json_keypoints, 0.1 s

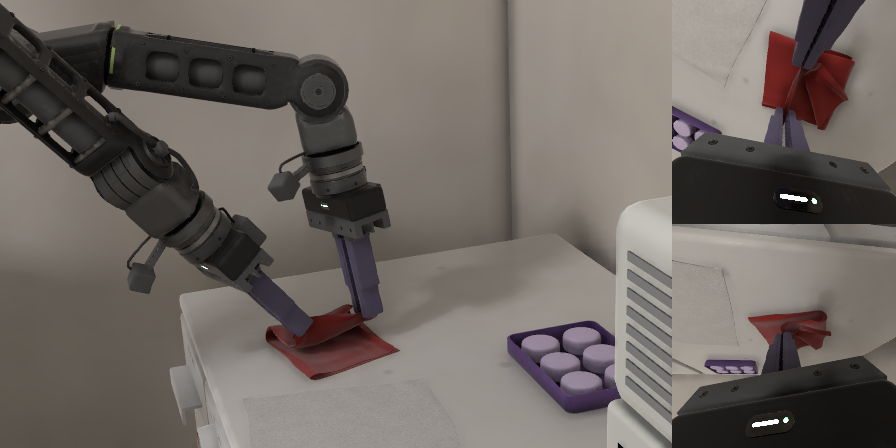R 624 5 899, 61 6 -79, -26 96 -13, 2. L 714 25 896, 13 -10 -99, -26 96 -13, 7. Camera 400 -1142 1413, 22 92 -33, 96 -26 -7
{"right": {"points": [550.3, -2.0, 993.3, 626.8, -5.3, 900.2, 621.0, 15.8, 897.3]}, "left": {"points": [698.0, 36.7, 1014.5, 710.2, 37.9, 894.3, 717.3, 11.8, 897.9]}}

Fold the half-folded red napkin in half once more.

{"right": {"points": [550.0, -8.8, 990.8, 627.5, -12.9, 898.4, 621.2, 9.9, 895.3]}, "left": {"points": [695.7, 31.7, 1011.2, 709.9, 33.0, 891.2, 717.0, 6.9, 894.9]}}
